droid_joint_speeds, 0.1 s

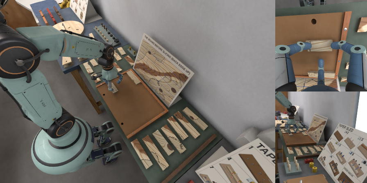R joints -29 -6 127 -10 52 -30, 272 136 42, -2 -6 -100, 42 91 -7, 58, tips 0 -37 138, 32 18 138, -32 18 138. Torso joints 139. Base. Camera 208 -352 693, 23 49 -84, 90 -44 0

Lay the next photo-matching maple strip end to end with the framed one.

[0.13, 0.06, -0.07, 0.13, 0.05, 1.57, 0.59, 0.000, 0.000, 0.000, 0.000, 0.000, 0.000, 0.000, 0.000, 0.000, 0.000, 0.000, 0.000, 0.00]
